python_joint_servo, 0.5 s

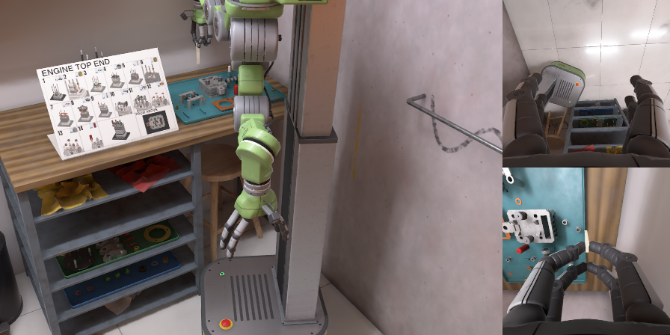R joints 79 37 40 24 47 -129 30, 190 -762 960, 0 3 -100, 45 -89 -2, 0, tips 18 -6 147, 18 10 147, -18 6 146, -18 -5 146. L joints 87 -57 87 80 125 142 -120, 96 468 924, 0 0 -100, 93 37 0, 126, tips 18 74 147, 18 -74 147, -18 -74 147, -18 74 147. Torso joints 739. Base. Camera 225 1472 1782, -10 -84 -54, -99 10 2
right.servo_j([1.383, 0.649, 0.695, 0.426, 0.817, -2.250, 0.530])
right.gripper.move(0.000)
right.move_thumb(0.018, -0.006, 0.147)
right.move_index(0.018, 0.010, 0.147)
right.move_middle(-0.018, 0.006, 0.146)
right.move_ring(-0.018, -0.005, 0.146)
left.servo_j([1.518, -1.003, 1.522, 1.394, 2.182, 2.472, -2.099])
left.gripper.move(0.126)
left.move_thumb(0.018, 0.074, 0.147)
left.move_index(0.018, -0.074, 0.147)
left.move_middle(-0.018, -0.074, 0.147)
left.move_ring(-0.018, 0.074, 0.147)
torso.move(0.739)
base.move(0.000, 0.000, 0.000)

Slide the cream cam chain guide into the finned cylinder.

right.servo_j([1.141, 0.560, 0.897, 0.345, 0.874, -2.329, 0.814])
right.move_thumb(0.018, 0.006, 0.141)
right.move_index(0.018, -0.008, 0.138)
right.move_middle(-0.018, -0.008, 0.138)
right.move_ring(-0.018, 0.010, 0.138)
left.servo_j([1.518, -1.004, 1.524, 1.394, 2.181, 2.473, -2.100])
